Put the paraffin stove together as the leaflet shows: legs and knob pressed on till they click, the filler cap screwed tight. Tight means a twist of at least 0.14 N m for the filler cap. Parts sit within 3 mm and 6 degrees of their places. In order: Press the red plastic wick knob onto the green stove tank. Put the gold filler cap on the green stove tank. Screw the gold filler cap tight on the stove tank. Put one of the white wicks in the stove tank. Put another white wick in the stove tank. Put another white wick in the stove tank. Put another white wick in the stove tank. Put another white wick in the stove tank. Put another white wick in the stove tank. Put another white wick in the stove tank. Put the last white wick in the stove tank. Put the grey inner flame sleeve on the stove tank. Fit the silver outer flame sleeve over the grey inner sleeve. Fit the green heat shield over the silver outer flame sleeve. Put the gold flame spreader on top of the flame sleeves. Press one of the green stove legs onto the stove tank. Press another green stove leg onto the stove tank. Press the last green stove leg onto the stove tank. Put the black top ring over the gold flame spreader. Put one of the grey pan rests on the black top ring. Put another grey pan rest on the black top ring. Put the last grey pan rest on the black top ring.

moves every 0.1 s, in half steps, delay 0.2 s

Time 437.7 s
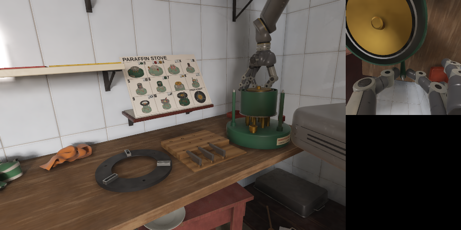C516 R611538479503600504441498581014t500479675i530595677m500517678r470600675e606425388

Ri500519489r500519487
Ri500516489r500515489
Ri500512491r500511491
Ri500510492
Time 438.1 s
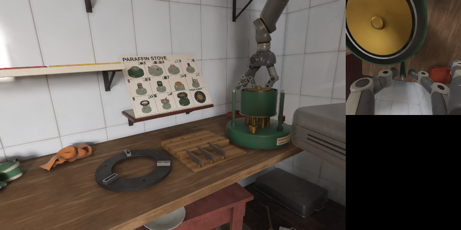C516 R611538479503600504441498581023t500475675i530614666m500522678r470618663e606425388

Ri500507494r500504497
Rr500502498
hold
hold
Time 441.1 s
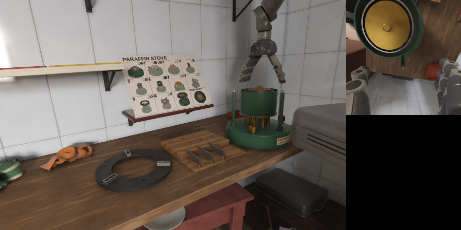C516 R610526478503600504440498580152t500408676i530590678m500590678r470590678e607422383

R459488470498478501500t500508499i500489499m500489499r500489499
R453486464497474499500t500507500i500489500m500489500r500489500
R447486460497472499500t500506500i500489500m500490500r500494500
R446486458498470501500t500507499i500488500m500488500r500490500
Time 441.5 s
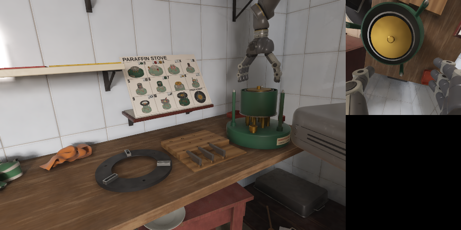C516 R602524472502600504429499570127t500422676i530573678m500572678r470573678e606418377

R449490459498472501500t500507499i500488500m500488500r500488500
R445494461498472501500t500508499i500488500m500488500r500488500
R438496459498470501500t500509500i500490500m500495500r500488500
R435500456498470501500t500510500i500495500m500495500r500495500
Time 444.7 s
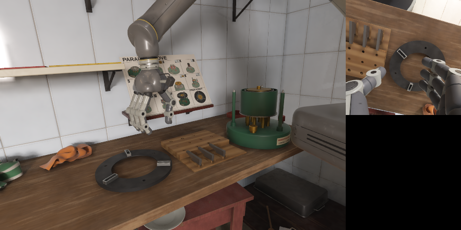C516 R484552398502600501425502434080t500447676i530550678m500550678r470550678e561433371

R425534458501484502500
R432532461501486502500
R441530467503488501500
R449530472503488501500
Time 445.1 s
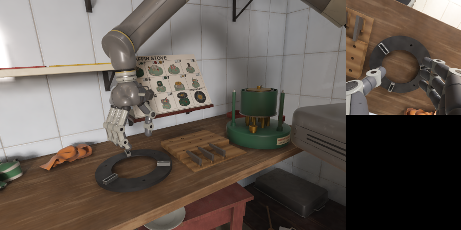C516 R469558390502600502432503426080t500447676i530550678m500550678r470550678e551441371

R453532477501490502500
R461532480501492502500
R466528483500492500500
R474522486500494500500
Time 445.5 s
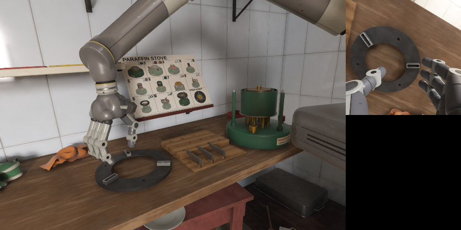C516 R456566382502600503440504420080t500447676i530550678m500550678r470550678e540453369

R481518490501496502500
R487512494
R492508495
R495504498500498500500
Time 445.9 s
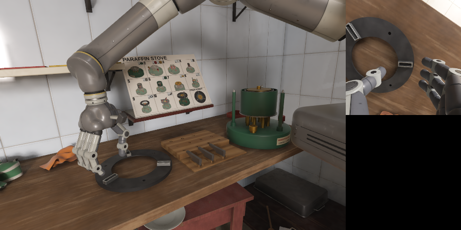C516 R451571380503600503443504418080t500447676i530550678m500550678r470550678e536457368

hold
hold
hold
hold
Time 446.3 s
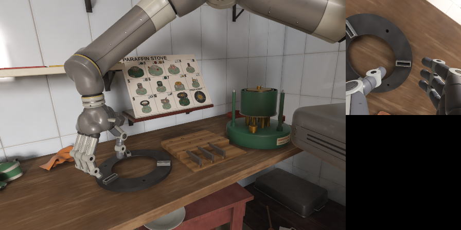C516 R449572379502600503444504417080t500447676i530550678m500550678r470550678e535459367

R500502500t500501500i500499500m500499500r500499500
R500506500t500504500i500498500m500498500r500498500
R502508499t500501500i500499500m500499500r500499500
R502510499
R500512500
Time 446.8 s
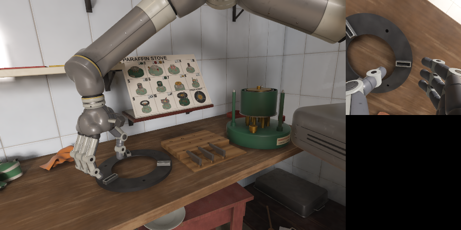C516 R449573379502600503444504417077t500449676i530549678m500549678r470549678e535459367

R500512500501500502500
R500510500
R502510499
R500510500
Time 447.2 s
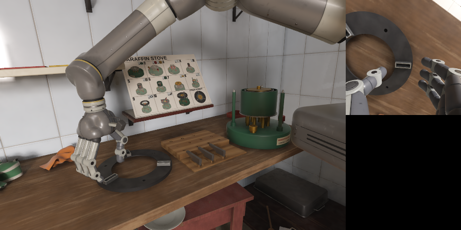C516 R449576379502600504444504417078t500448676i530549678m500549678r470549678e535460368

R500510500
R500510500
R502510499
R502510499
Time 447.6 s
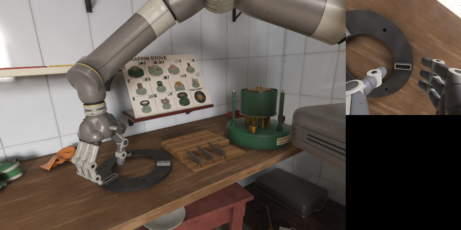C516 R449578379502600504444504417078t500448676i530549678m500549678r470549678e534461368

R502510499
R501512502
R501512502
R500512500
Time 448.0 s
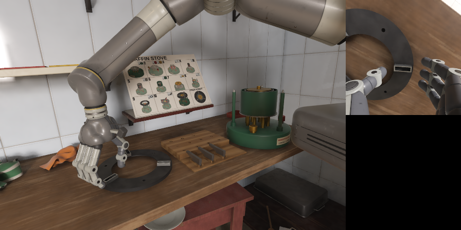C516 R450581379502600504444504417078t500448676i530549678m500549678r470549678e534463368

R499510498
R499510498
R500510500
R500510500
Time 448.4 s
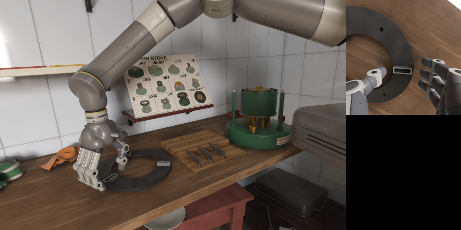C516 R449583379502600504444504417078t500448676i530549678m500549678r470549678e533464368

R500510500
R502510499
R502510499
R502510499
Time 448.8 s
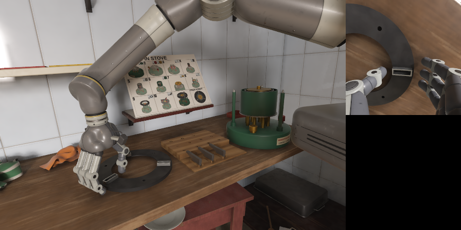C516 R449585379502600504444504417078t500448676i530549678m500549678r470549678e532465368

R500510500
R500500500
Ri500501500
hold
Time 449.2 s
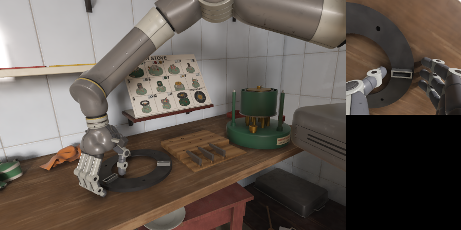C516 R449587379501600503444503417077t500448676i530549678m500549678r470549678e532466369

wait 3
Rt500501500i500499500m500499500r500499500
R500498500t500505500i500495500m500495500r500495500
R502496499t500509500i500491500m500491500r500491500
Rt500512500i500488500m500488500r500488500
Rt500512500i500488500m500488500r500488500
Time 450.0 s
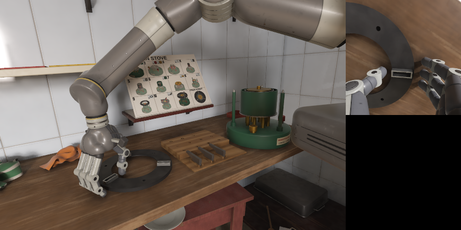C516 R449586379501600503444504417073t500450676i530547678m500547678r470547678e532466368

Rt500512500i500488500m500488500r500488500
Rt500512500i500488500m500488500r500488500
Rt500503499i500499500m500499500r500499500
R500500500t500511497i500498499m500495498r500498499
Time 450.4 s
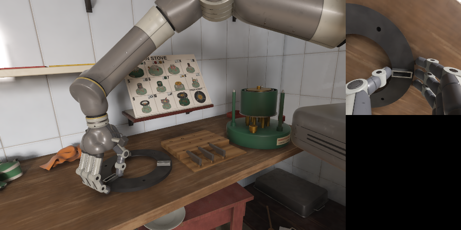C516 R450586379502600504444504417049t500462676i530533678m500534678r470533678e532466368

Rt500519494i500495498m500491497r500495498
Rt500522493i500492497m500488496r500492497
Rt500523493i500489497m500485497r500489497
hold
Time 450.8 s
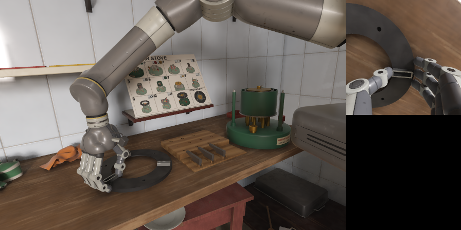C516 R450586379501600503444504417047t500464676i530531678m500535678r470531678e532466368

Rm500485497
Rr500490498
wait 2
R500498500
R500496500
R500494500
R501490502
R501486502
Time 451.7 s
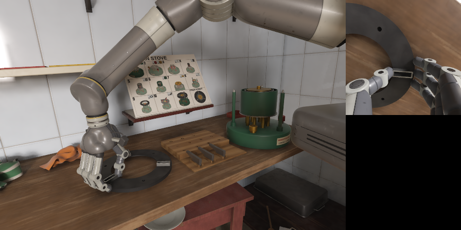C516 R449586379501600503444503417046t500465676i530530677m500534678r470530677e532465369

R500488500t500521493i500491498m500487497r500492498
R500488500t500520494i500489498m500486497r500489498
R501488497m500484496r500490498
R502494499m500490499
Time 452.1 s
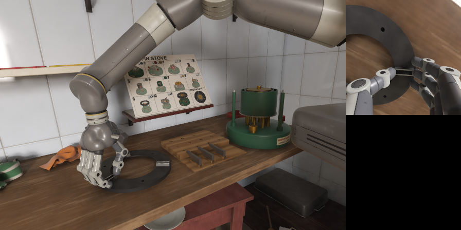C516 R449583379501600503444503417031t500476673i530523676m500530678r470524676e533464369

R500492500t500506499i500500501m500491499r500500501
R500490500t500502500i500503501m500493499r500503501
Rt500488505i500507503m500503501r500507503
hold
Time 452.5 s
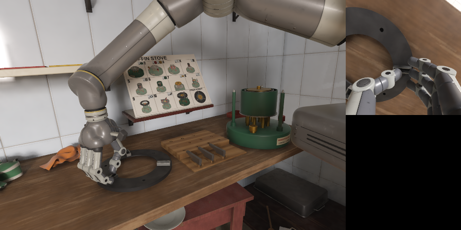C516 R449581379501600504444504417012t500485671i530519676m500520677r470519676e533463368

hold
Rr500502500
Ri500501500
hold
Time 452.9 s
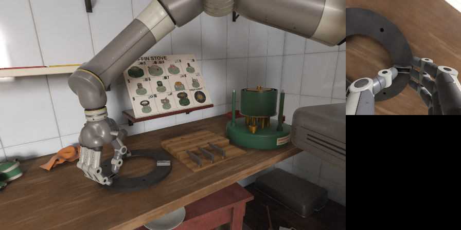C516 R449581379501600504444504417029t500473676i530525678m500525678r470525678e533463368

Rt500498500i500502500m500502500r500502500
R500498500t500490500i500510500m500510500r500510500
R500496500t500481500i500518500m500518500r500518500
Ri500517500m500517500r500517500
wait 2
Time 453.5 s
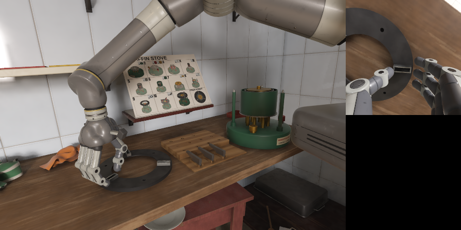C516 R449581379501600504444504417052t500462676i530537678m500537678r470537678e533463368

hold
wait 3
R500502500
R500504500
R501506502
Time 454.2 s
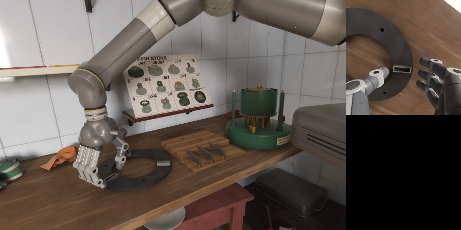C516 R449581379501600504444504417067t500454676i530544678m500544678r470544678e533463368

R501508502
R501510502
R500508500
R500506500
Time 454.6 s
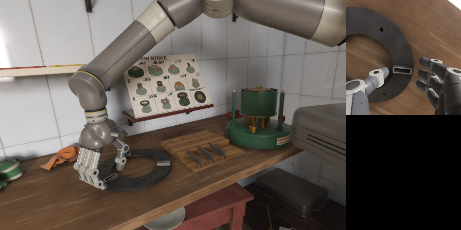C516 R449583379502600504444504417067t500454676i530544678m500544678r470544678e533464368

R502506499
R502508499
R500508500
R500508500
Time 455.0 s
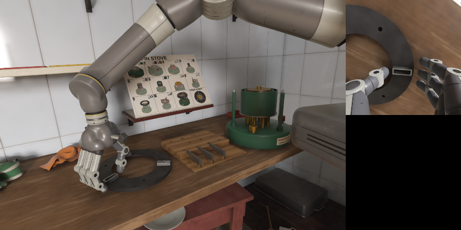C516 R449585379501600504444504417067t500454676i530544678m500544678r470544678e533465368

R500508500
R502506499
R500506500
R501506502
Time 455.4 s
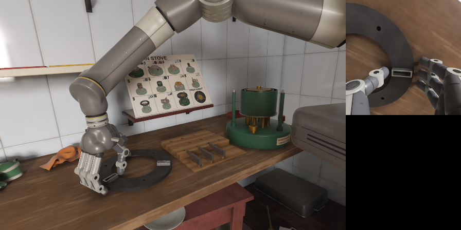C516 R449586379502600504444504417067t500454676i530544678m500544678r470544678e532466368

R501506502
hold
R500500500
hold
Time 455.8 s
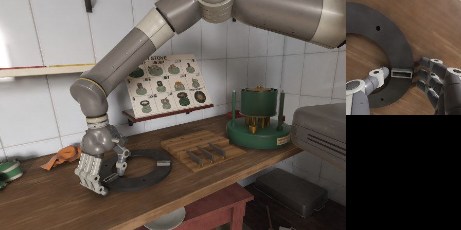C516 R449587379501600503444503417067t500454676i530544678m500544678r470544678e532466369

hold
Ri500501500
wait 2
Rt500505500i500495500m500495500r500495500
R502502499
Rm500495500r500495500
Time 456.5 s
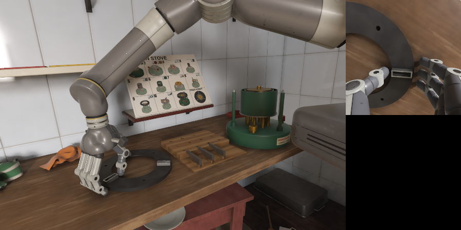C516 R449587379501600503444504417067t500454676i530544678m500544678r470544678e532466369

Ri500499500m500499500r500499500
R501502502t500508499i500496500m500496500r500496500
Rt500512498i500493499m500494499r500494499
Rt500513497i500492499m500492499r500492499
Rt500518495i500490498m500490498r500490498
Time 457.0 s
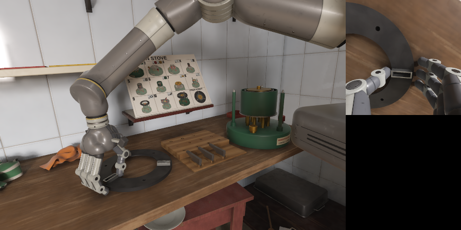C516 R449587379501600503444503417055t500461675i530540678m500539678r470539678e532466369

Rt500517495i500492498m500489498r500492498
Ri500493499
Rt500519495i500490499m500485498r500490499
hold
Rr500490498
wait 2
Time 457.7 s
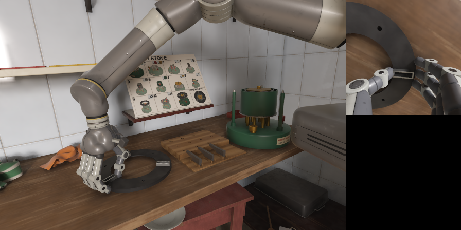C516 R449587379501600503444503417047t500466675i530533678m500536678r470532678e532466369

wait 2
R501500502
R501498502
hold
R501496502
hold
R502494499
hold
R500494500
hold
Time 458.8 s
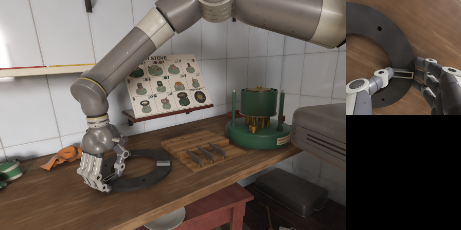C516 R450586380501600503444503417047t500466675i530532678m500536678r470532677e532466369

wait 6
R502496499
R502494499
R501492497
R499492498
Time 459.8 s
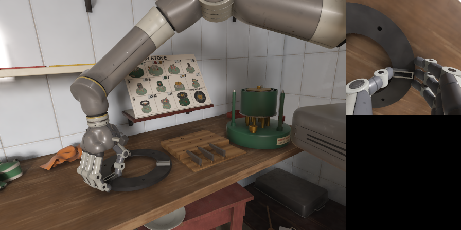C516 R450586380501600503444503417047t500466675i530532678m500536678r470532677e533465369

R500490500
hold
R500492500
R500494500503500497500
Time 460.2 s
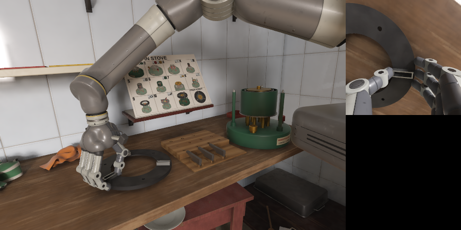C516 R449584379501600503444503417047t500465675i530532678m500536678r470532677e533465369

hold
hold
R502498499
hold
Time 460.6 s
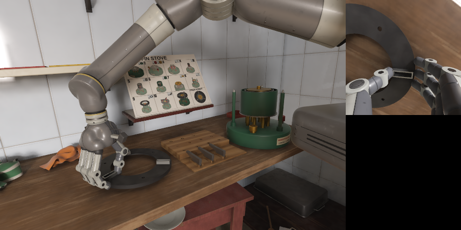C516 R449584379502600503444504417047t500465675i530532678m500536678r470532677e533465368

Rt500521494i500492498r500492499
hold
hold
hold
hold
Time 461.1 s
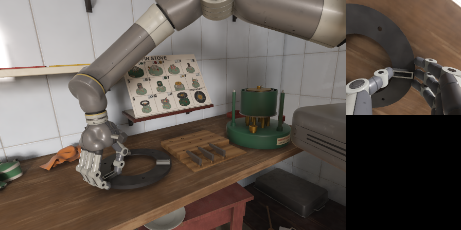C516 R449584379502600503444504417047t500465675i530532678m500536678r470532678e533465368

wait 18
R502496499
R502492499
R502488499
R500486500
R500482500
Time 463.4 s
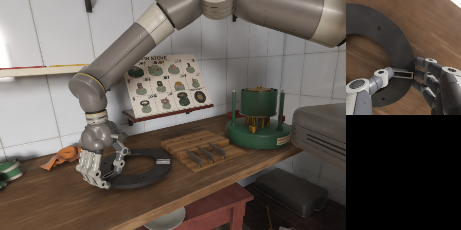C516 R450583379502600503444504417047t500465676i530532678m500536678r470532678e533464368

R502476499
R504474499
R504472499
R504468499
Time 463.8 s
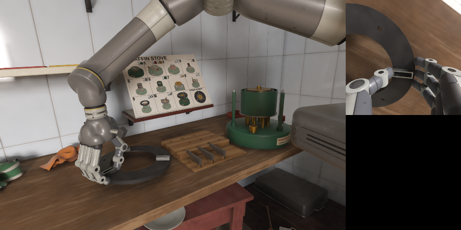C516 R450579379502600503444504417047t500465676i530532678m500536678r470532678e534462368

R504464500
R510464503
R514462503
R521460505
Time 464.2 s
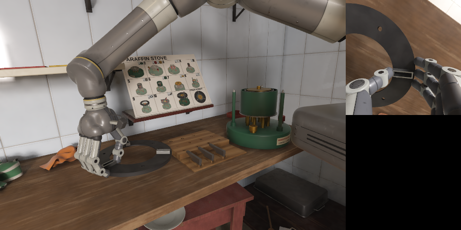C516 R450573379502600503444504417047t500465676i530532678m500536678r470532678e536459368

R526456507
R531456510
R532458512
R537458514
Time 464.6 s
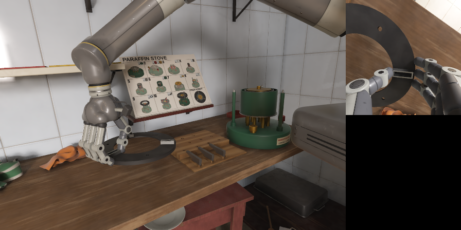C516 R456563381501600503444504417047t500465676i530532678m500536678r470532678e542449368

R540456517
R542458516
R542460514
R542460514
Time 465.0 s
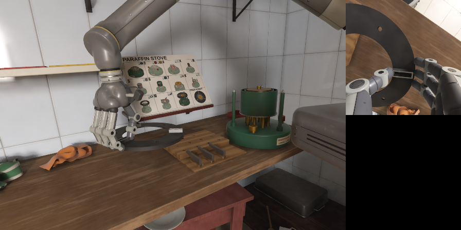C516 R465554384501600504444504417047t500465676i530532678m500536678r470532678e550440369

R542458516
R545458517501498497500
R545458517
R547458517
